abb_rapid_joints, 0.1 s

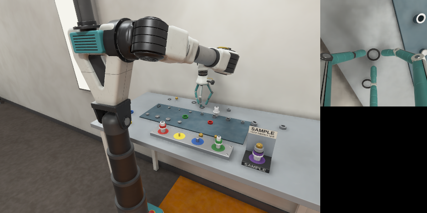R joints 67 29 -76 56 -108 81 81, 650 -175 30, 0 0 -100, -57 82 0, 40, tips 0 -27 199, 23 13 199, -23 13 199. Torso joints 503. Base. Camera -466 -507 561, 78 47 -42, 48 -87 -8
MoveAbsJ [67.3,29.1,-75.6,55.8,-107.9,81.4,80.9], vmax, fine, tool0;
g_MoveTo 40.4;
Set_thumb [0.0,-26.9,199.3];
Set_index [22.9,13.3,199.4];
Set_middle [-22.9,13.3,199.5];
Set_torso [503.1];
Set_base [0.0,0.0,0.0];

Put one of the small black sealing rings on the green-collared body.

MoveAbsJ [66.6,28.6,-75.8,54.6,-108.2,80.2,80.3], vmax, fine, tool0;
g_MoveTo 40.8;
Set_thumb [0.0,-26.7,199.1];
Set_index [23.3,13.7,199.6];
Set_middle [-23.1,13.6,199.6];
